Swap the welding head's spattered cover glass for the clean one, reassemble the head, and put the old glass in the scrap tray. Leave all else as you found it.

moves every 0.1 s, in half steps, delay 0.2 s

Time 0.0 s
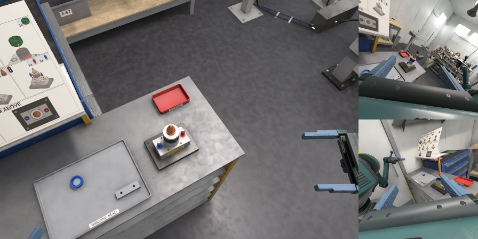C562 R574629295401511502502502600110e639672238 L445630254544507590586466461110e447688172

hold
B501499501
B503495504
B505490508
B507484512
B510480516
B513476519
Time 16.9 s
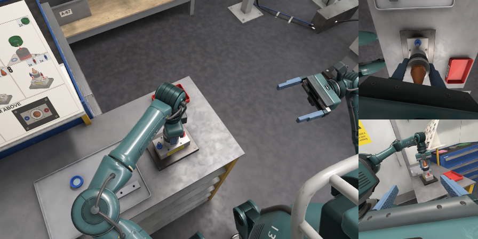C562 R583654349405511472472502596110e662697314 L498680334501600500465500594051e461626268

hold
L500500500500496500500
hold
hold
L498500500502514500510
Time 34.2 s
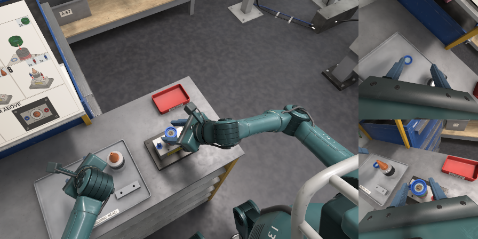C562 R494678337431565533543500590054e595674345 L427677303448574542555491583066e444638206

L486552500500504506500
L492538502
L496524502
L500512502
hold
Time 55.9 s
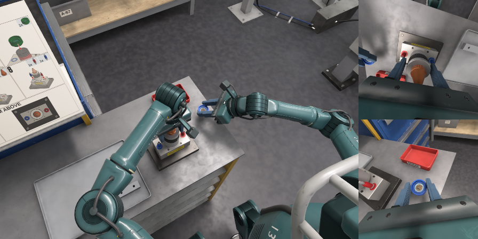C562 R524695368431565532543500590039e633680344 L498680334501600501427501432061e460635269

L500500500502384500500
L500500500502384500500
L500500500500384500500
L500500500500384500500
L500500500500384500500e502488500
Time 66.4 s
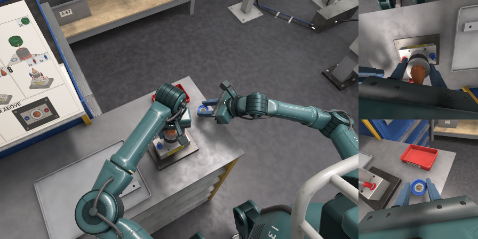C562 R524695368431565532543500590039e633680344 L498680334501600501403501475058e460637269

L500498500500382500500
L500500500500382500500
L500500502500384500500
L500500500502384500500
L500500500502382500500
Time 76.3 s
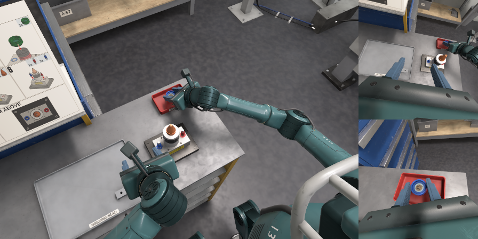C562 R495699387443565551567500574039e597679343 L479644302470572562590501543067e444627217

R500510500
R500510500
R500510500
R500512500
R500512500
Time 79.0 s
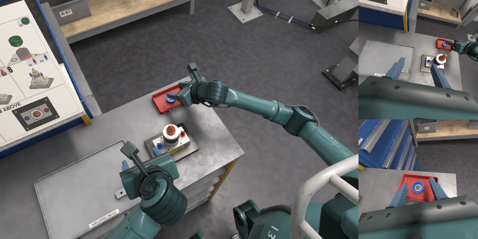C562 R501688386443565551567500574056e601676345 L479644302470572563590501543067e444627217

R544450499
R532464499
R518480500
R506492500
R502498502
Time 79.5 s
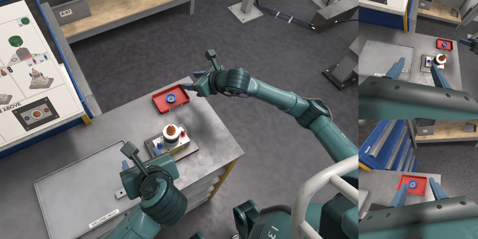C562 R513674386443565551567500574056e610671349 L479644302470572563590501543067e444627217

hold
hold
hold
hold
hold
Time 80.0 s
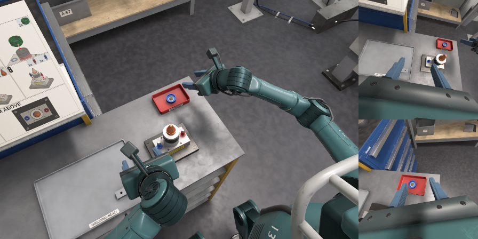C562 R513674386443565551567500574056e610671349 L479644302470572562590501543067e444627217

hold
hold
hold
hold
hold
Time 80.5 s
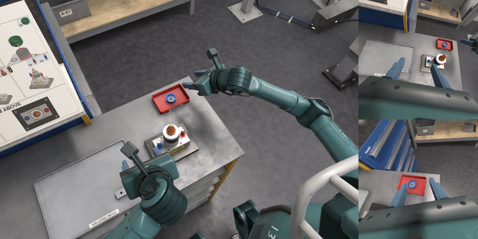C562 R513674386443565551567500574056e610671349 L479644302470572562590501543067e444627217

done
